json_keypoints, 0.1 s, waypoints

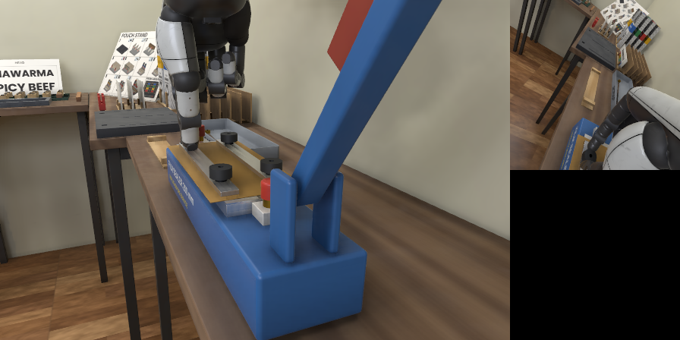R 521 -26 102, 0 0 -100, 19 98 0, 5, tips 21 47 177, 23 85 179, 9 62 100, -14 57 89, -30 56 80. Base. Camera 411 -507 205, 37 88 -31, 92 -39 0
{"arm": {"points": [521.4, -26.1, 221.8, 518.6, -38.0, 101.8, 523.3, -13.6, 101.8], "thumb": [21.5, 47.2, 176.7], "index": [22.6, 84.8, 178.6], "middle": [8.8, 61.9, 100.1], "ring": [-13.7, 57.0, 88.7], "little": [-29.5, 56.3, 80.0]}, "base": [0.0, 0.0, 0.000]}

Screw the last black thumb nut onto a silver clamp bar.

{"arm": {"points": [521.1, -26.5, 222.8, 515.6, -35.0, 102.8, 524.8, -17.2, 102.8], "thumb": [22.4, 57.5, 174.0], "index": [24.1, 74.4, 175.5], "middle": [8.9, 61.9, 94.3], "ring": [-13.7, 58.0, 83.3], "little": [-29.4, 57.6, 75.6]}, "base": [-0.1, 0.0, 0.000]}
